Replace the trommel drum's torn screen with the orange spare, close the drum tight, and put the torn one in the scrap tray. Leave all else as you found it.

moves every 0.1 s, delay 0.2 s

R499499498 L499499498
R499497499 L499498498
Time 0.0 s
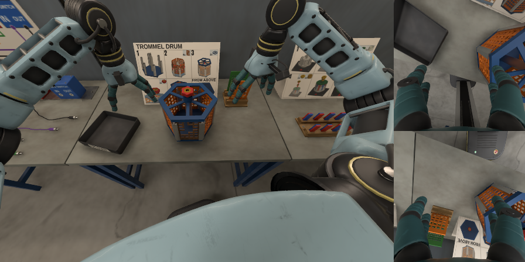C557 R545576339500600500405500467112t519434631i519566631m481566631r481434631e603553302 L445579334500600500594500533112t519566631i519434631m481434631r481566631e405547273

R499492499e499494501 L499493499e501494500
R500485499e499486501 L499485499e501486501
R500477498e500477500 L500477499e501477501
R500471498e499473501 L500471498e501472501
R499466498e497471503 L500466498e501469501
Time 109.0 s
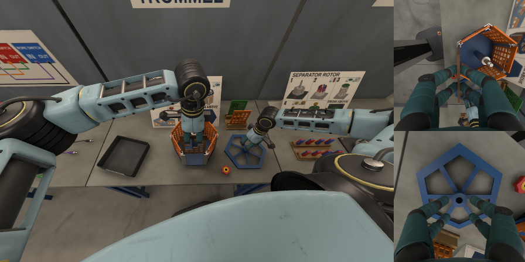C557 R568653329499600500414500448036t519474631i519526631m481526631r481474631e614556284 L496597308500600500498500600000t519506631i519492631m481492630r481506630e425549282

L499492499
L499492499
L499492498
L499492498
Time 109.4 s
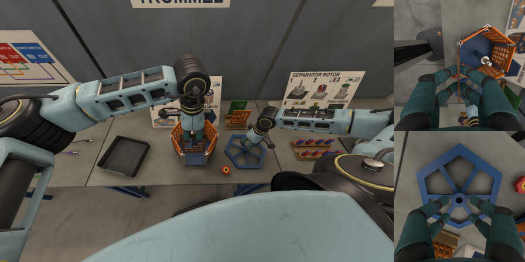C557 R568653329499600500414500448036t519474631i519526631m481526631r481474631e614556284 L496595308500600500498500600000t519506631i519492631m481492630r481506630e425548282

L499492498
L499492498
L499492498
L499492498
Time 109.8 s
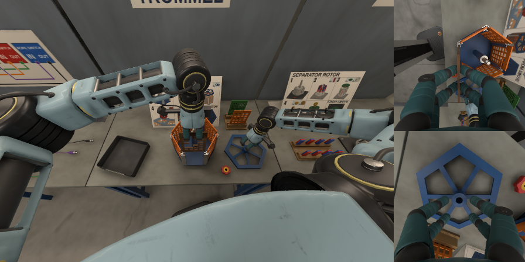C557 R568653329499600500414500448036t519474631i519526631m481526631r481474631e614556284 L496592308500600500498500600000t519506631i519492631m481492630r481506630e425547282

L499492498
L500492499
L500492499
L500493499
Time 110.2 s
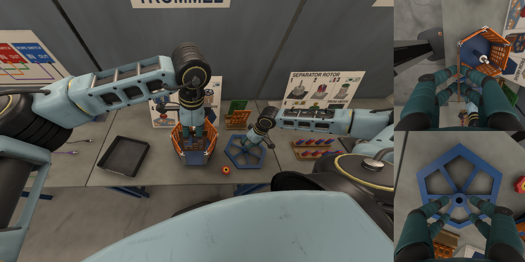C557 R568653329499600500414500448036t519474631i519526631m481526631r481474631e614556284 L496590308500600500498500600000t519506631i519492631m481492630r481506630e425546282

L499493498
L499493498
L499492498
L499493498
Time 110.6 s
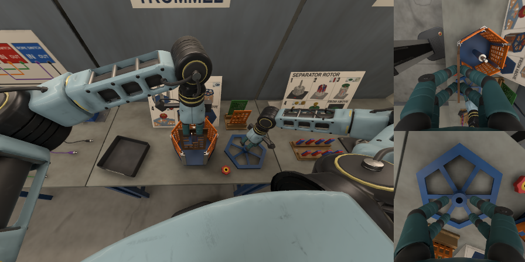C557 R568653329499600500414500448036t519474631i519526631m481526631r481474631e614556284 L496587308500600500498500600000t519506631i519492631m481492630r481506630e425545282

hold
hold
hold
L491500499
